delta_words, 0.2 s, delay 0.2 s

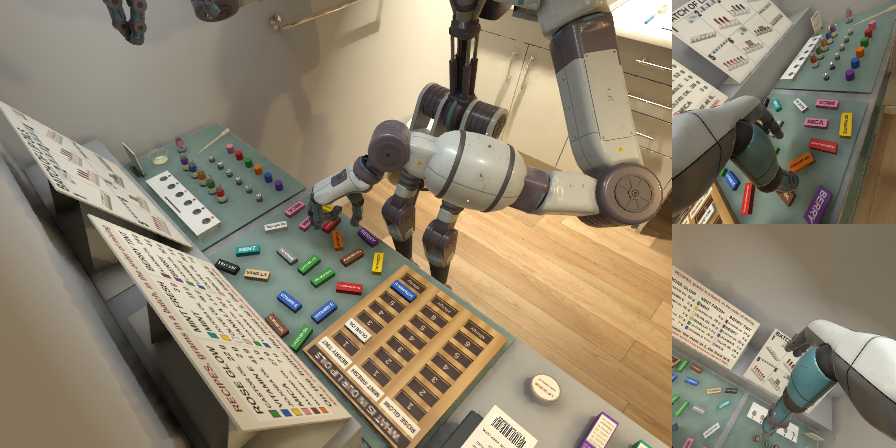R -276 234 710, 0 100 0, -71 0 -70, 119, tips 21 -13 152, 30 130 154, 6 130 155. L -31 693 684, 0 100 1, 100 0 9, 44, tips 21 -14 153, 22 -103 154, 8 -54 93. Camera 782, -3 71 70, 100 4 0

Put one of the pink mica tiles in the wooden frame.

R left 1 down 1 tipaway 0 L left 79 away 84 tipnear 1 ccw 28t500500500i500500500m500500500
